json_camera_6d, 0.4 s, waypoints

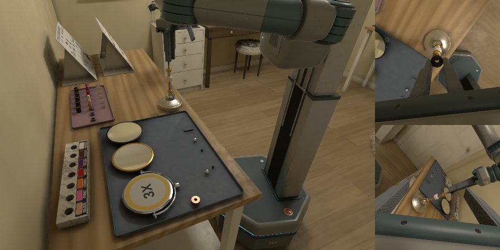R -11 -484 1202, 20 81 -55, -57 -36 -74, 128. L -76 -297 1044, 0 82 57, 43 -52 74, 26. Base. Camera 614, 0 -81 -58
{"right": {"position": [-0.011, -0.484, 1.202], "rotation": [0.797, -0.462, -0.390, -0.571, -0.363, -0.737], "gripper": 0.128}, "left": {"position": [-0.076, -0.297, 1.044], "rotation": [-0.901, -0.252, 0.353, 0.434, -0.516, 0.739], "gripper": 0.026}, "base": [0.000, 0.000, 0.000]}

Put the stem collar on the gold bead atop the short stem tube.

{"right": {"position": [-0.012, -0.484, 1.203], "rotation": [0.796, -0.462, -0.390, -0.571, -0.363, -0.736], "gripper": 0.128}, "left": {"position": [-0.077, -0.294, 1.047], "rotation": [-0.901, -0.251, 0.354, 0.434, -0.516, 0.739], "gripper": 0.000}, "base": [0.000, 0.000, 0.000]}
